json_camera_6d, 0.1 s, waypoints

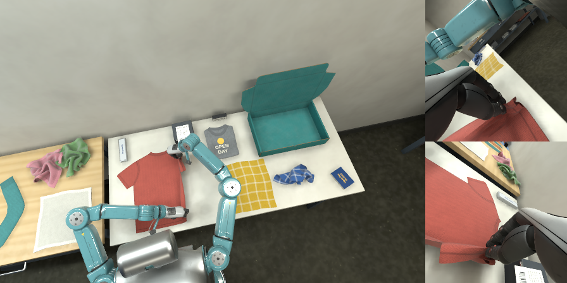R -194 83 1340, 6 42 90, -98 -16 14, 0, tips 14 36 125, 21 48 125, 3 47 125. L -150 381 1263, 26 37 89, -95 28 16, 0, tips 15 -40 125, 22 -52 126, 5 -51 125. Base. Camera 1344, -5 -42 -90
{"right": {"position": [-0.194, 0.083, 1.340], "rotation": [-0.201, 0.893, -0.402, -0.978, -0.157, 0.140], "gripper": 0.000, "thumb": [0.014, 0.036, 0.125], "index": [0.021, 0.048, 0.125], "middle": [0.003, 0.047, 0.125]}, "left": {"position": [-0.150, 0.381, 1.263], "rotation": [0.185, 0.886, -0.426, -0.947, 0.276, 0.162], "gripper": 0.000, "thumb": [0.015, -0.040, 0.125], "index": [0.022, -0.052, 0.126], "middle": [0.005, -0.051, 0.125]}, "base": [0.000, 0.000, 0.000]}

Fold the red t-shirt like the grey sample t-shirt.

{"right": {"position": [-0.237, 0.090, 1.334], "rotation": [-0.160, 0.897, -0.411, -0.984, -0.113, 0.138], "gripper": 0.000, "thumb": [0.019, 0.070, 0.109], "index": [0.018, 0.026, 0.113], "middle": [0.005, 0.039, 0.120]}, "left": {"position": [-0.163, 0.382, 1.260], "rotation": [0.185, 0.885, -0.428, -0.928, 0.300, 0.220], "gripper": 0.000, "thumb": [0.019, -0.074, 0.108], "index": [0.018, -0.028, 0.114], "middle": [0.005, -0.041, 0.119]}, "base": [0.000, 0.000, 0.000]}
